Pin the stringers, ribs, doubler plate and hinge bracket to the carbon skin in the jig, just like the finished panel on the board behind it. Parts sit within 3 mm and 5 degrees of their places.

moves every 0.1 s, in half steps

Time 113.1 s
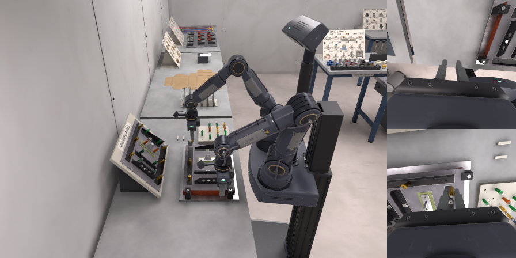C532 R490742613501600500502500600015e551634615 L522720481500600499502501600022e590622479

R487520474
R497524494
R502518502
hold
hold
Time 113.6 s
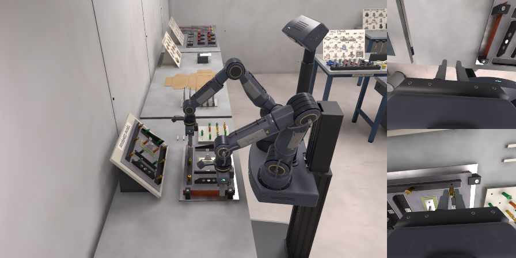C532 R488747610500600500502500600015e547637613 L522720481500600499502501600022e590622479

hold
hold
hold
R502498502
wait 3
R502508500
R502518498
R504520500
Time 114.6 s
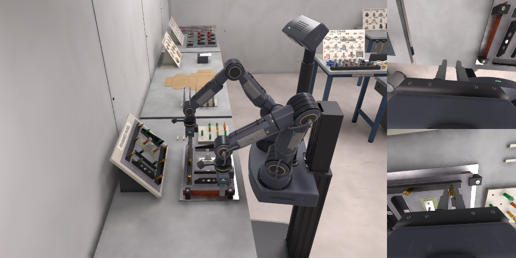C532 R488749609500600500502500600015e546637613 L522720481500600499502501600022e590622479

R504518500
R502520502
R502522502
R502522502
R502520502
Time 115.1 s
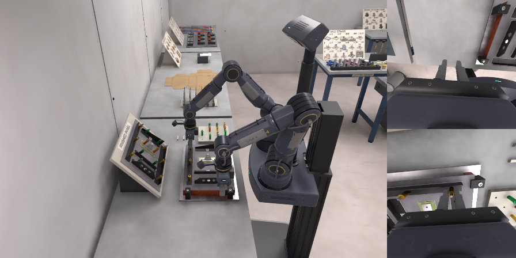C532 R488754610500600500502500600015e544640612 L522720481500600500502500600022e589622479

R502516502
hold
R502504502
R504500502
R504498502
hold
